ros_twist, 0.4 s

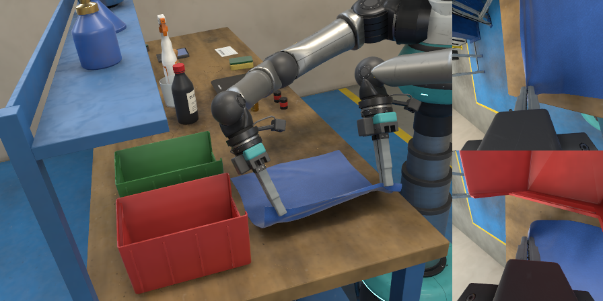R 571 -199 68, 20 53 -82, -57 -62 -54, 2. L 404 -33 71, 46 30 -83, -57 -62 -54, 2. Camera 1175 119 622, -70 -50 -51, -52 85 -12

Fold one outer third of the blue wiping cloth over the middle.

right_twist: {linear: {x: 0.018, y: 0.020, z: -0.005}, angular: {x: 0.04, y: -0.08, z: 0.00}}
right_gripper: {position: 0.001}
left_twist: {linear: {x: 0.020, y: 0.022, z: -0.010}, angular: {x: 0.05, y: -0.06, z: 0.00}}
left_gripper: {position: 0.004}
